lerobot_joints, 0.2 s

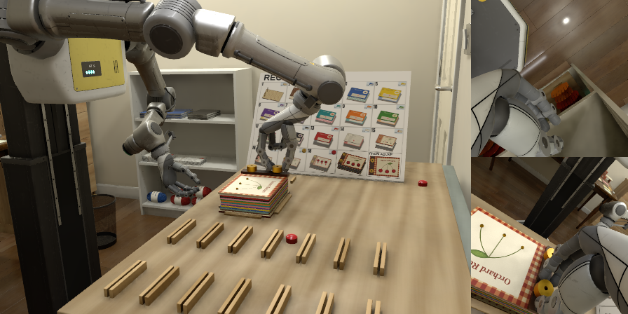R joints 90 14 -128 32 -23 96 25, 641 -44 924, 0 -1 -100, -99 10 0, 21, tips 15 32 134, 26 69 135, 7 69 135, -11 44 71. L joints -14 51 -75 129 -36 -71 -93, 275 232 752, 94 0 -34, 34 1 94, 14, tips 16 -36 134, 25 -66 136, 6 -66 135, -11 -67 131. Torso joints 768. Base. Camera 915 -982 1198, -36 90 -25, 93 37 -4
{"right_j1.pos": 89.6, "right_j2.pos": 14.3, "right_j3.pos": -128.4, "right_j4.pos": 31.9, "right_j5.pos": -23.1, "right_j6.pos": 96.1, "right_j7.pos": 25.1, "right_grip.pos": 20, "right_thumb_x.pos": 15.5, "right_thumb_y.pos": 32.0, "right_thumb_z.pos": 134.5, "right_index_x.pos": 25.5, "right_index_y.pos": 68.9, "right_index_z.pos": 135.2, "right_middle_x.pos": 6.9, "right_middle_y.pos": 68.9, "right_middle_z.pos": 135.0, "right_ring_x.pos": -10.6, "right_ring_y.pos": 43.6, "right_ring_z.pos": 71.0, "left_j1.pos": -13.8, "left_j2.pos": 51.1, "left_j3.pos": -75.0, "left_j4.pos": 128.6, "left_j5.pos": -35.5, "left_j6.pos": -71.0, "left_j7.pos": -92.7, "left_grip.pos": 14, "left_thumb_x.pos": 16.0, "left_thumb_y.pos": -35.5, "left_thumb_z.pos": 134.4, "left_index_x.pos": 25.3, "left_index_y.pos": -65.7, "left_index_z.pos": 135.7, "left_middle_x.pos": 6.0, "left_middle_y.pos": -66.0, "left_middle_z.pos": 135.4, "left_ring_x.pos": -10.8, "left_ring_y.pos": -66.6, "left_ring_z.pos": 131.5, "t1.pos": 768.2, "forward.pos": 0.0, "left.pos": 0.0, "turn_left.pos": 0.0}

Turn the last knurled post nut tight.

{"right_j1.pos": 89.2, "right_j2.pos": 21.7, "right_j3.pos": -123.8, "right_j4.pos": 42.4, "right_j5.pos": -18.9, "right_j6.pos": 84.3, "right_j7.pos": 43.2, "right_grip.pos": 4, "right_thumb_x.pos": 16.5, "right_thumb_y.pos": 39.0, "right_thumb_z.pos": 132.5, "right_index_x.pos": 25.5, "right_index_y.pos": 66.9, "right_index_z.pos": 134.2, "right_middle_x.pos": 6.9, "right_middle_y.pos": 66.9, "right_middle_z.pos": 134.0, "right_ring_x.pos": -10.6, "right_ring_y.pos": 43.6, "right_ring_z.pos": 71.1, "left_j1.pos": -13.8, "left_j2.pos": 51.0, "left_j3.pos": -75.0, "left_j4.pos": 128.6, "left_j5.pos": -35.6, "left_j6.pos": -71.1, "left_j7.pos": -92.8, "left_grip.pos": 14, "left_thumb_x.pos": 15.9, "left_thumb_y.pos": -35.6, "left_thumb_z.pos": 134.4, "left_index_x.pos": 25.2, "left_index_y.pos": -65.7, "left_index_z.pos": 135.7, "left_middle_x.pos": 6.0, "left_middle_y.pos": -65.9, "left_middle_z.pos": 135.3, "left_ring_x.pos": -10.9, "left_ring_y.pos": -66.6, "left_ring_z.pos": 131.5, "t1.pos": 768.2, "forward.pos": 0.1, "left.pos": -0.1, "turn_left.pos": 0.0}
